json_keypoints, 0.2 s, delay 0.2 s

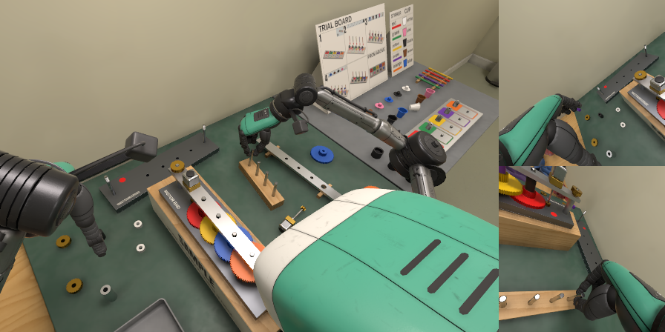R 579 -177 81, 0 0 -100, 61 79 0, 0, tips 15 36 124, 16 54 126, 6 44 65, -10 41 57, -21 40 52. L 498 222 247, 0 0 -100, -100 0 0, 96, tips 15 12 123, 21 -106 124, 4 -106 125, -13 -107 122, -28 -104 102. Base. Camera 201 189 621, 48 -46 -75, -62 -78 8
{"right": {"points": [579.5, -177.0, 200.9, 573.3, -184.8, 80.9, 585.6, -169.0, 80.9], "thumb": [14.8, 36.0, 123.9], "index": [16.3, 53.8, 125.8], "middle": [6.4, 43.8, 64.7], "ring": [-9.7, 40.9, 57.4], "little": [-21.2, 39.9, 52.3]}, "left": {"points": [497.8, 222.4, 367.4, 439.7, 222.4, 247.4, 555.7, 222.4, 247.3], "thumb": [15.0, 12.0, 123.1], "index": [21.1, -105.7, 124.2], "middle": [4.0, -106.2, 125.3], "ring": [-12.6, -106.9, 121.5], "little": [-28.1, -104.4, 102.2]}, "base": [0.0, 0.0, 0.000]}

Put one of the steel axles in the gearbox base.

{"right": {"points": [585.0, -171.8, 239.2, 578.9, -179.7, 119.2, 591.6, -163.6, 119.2], "thumb": [16.0, 46.9, 120.4], "index": [18.3, 41.8, 121.5], "middle": [6.4, 44.8, 63.0], "ring": [-10.6, 42.5, 56.0], "little": [-21.2, 41.0, 51.4]}, "left": {"points": [497.6, 222.4, 367.5, 439.6, 222.4, 247.5, 555.6, 222.4, 247.4]}, "base": [-0.1, 0.0, 0.000]}
